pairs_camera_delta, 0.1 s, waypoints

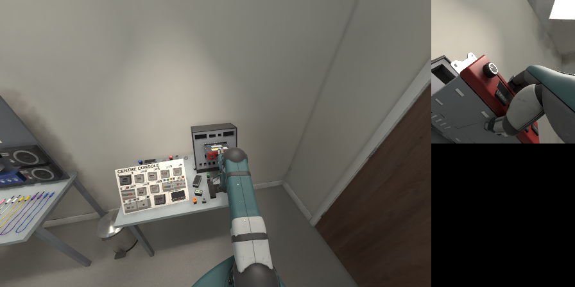R 30 68 996, -6 -41 91, -3 -91 -41, 45, tips 16 11 124, 20 70 125, 3 71 124. Base. Head -28 35. Camera 916, 0 -82 -57

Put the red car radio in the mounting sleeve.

position x=+8 y=-11 z=-2 rotation rx=-0.5 ry=+0.0 rz=+1.0 grip=-16 thumb thumb_x=+5 thumb_y=+38 thumb_z=-9 index index_x=+0 index_y=-17 index_z=-5 middle middle_x=+0 middle_y=-7 middle_z=-2 | base forward=+0 left=+0 turn_left=+0.0 | head pan=+0.3 tilt=+0.1
